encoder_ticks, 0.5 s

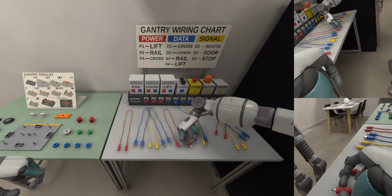R joints 98 53 -100 90 131 -82 -61, 533 -250 10, -59 -10 -80, -17 99 0, 0, tips 25 42 133, 34 68 135, 9 56 79. L joints 88 115 -86 134 126 -54 -55, 296 413 143, -22 -13 -97, -51 86 0, 11, tips 24 -36 133, 26 -81 135, 8 -54 93. Torso joints 480. Base. Head 0 37. Camera 203 0 606, 80 0 -60, 0 -100 0
3163,2649,907,3071,3533,1111,1352,0,25,42,133,34,68,135,9,56,79,3049,3362,1072,3574,3485,1430,1424,11,24,-36,133,26,-81,135,8,-54,93,480,0,0,2048,2048,2470

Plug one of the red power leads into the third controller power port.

3198,2711,923,3118,3580,1196,1476,0,26,51,129,29,62,131,9,56,78,3050,3363,1073,3575,3486,1430,1423,11,24,-36,133,26,-80,135,8,-54,94,479,0,0,2048,2046,2470
